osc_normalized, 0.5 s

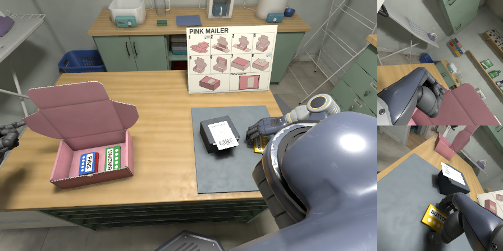R 261 -482 878, 1 2 -100, 66 75 3, 72, tips 15 3 124, 21 91 125, 4 91 125, -13 91 122, -27 93 108. L 610 196 1077, 40 -91 -6, -91 -41 12, 0, tips 21 -44 80, 17 -47 124, 6 -44 74, -10 -40 66, -23 -39 60. Base. Head -32 52. Camera 96 -41 1471, 52 -33 -79, -53 -85 0

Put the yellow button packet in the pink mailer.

[0.000, 0.003, -0.033, 0.000, 0.000, 0.000, -0.50, 0.000, 0.000, 0.000, 0.000, 0.000, 0.000, 0.000, 0.000, 0.000, 0.000, 0.000, 0.000, 0.000, 0.000, 0.000, 0.000, 0.003, -0.001, 0.000, 0.000, 0.000, 1.00, 0.000, 0.000, 0.000, 0.000, 0.000, 0.000, 0.000, 0.000, 0.000, 0.000, 0.000, 0.000, 0.000, 0.000, 0.000, 0.000, 0.000, 0.000, 0.000, 0.000]
